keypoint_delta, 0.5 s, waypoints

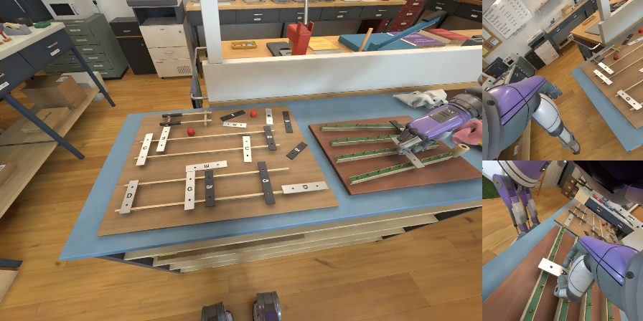R 486 361 309, 0 100 -6, -99 -1 -17, 10, tips 17 29 107, 18 63 108, 7 45 62, -10 43 56. L -475 148 115, 0 100 0, 14 0 -99, 96, tips 15 12 123, 21 -106 124, 4 -106 125, -13 -107 122. Base. Head -8 52. Camera 411, 0 79 62, 100 0 0

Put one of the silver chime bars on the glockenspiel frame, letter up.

R500512500491499498510499501t500507496i501492496m500500500r500500500 L500500500 B500500500
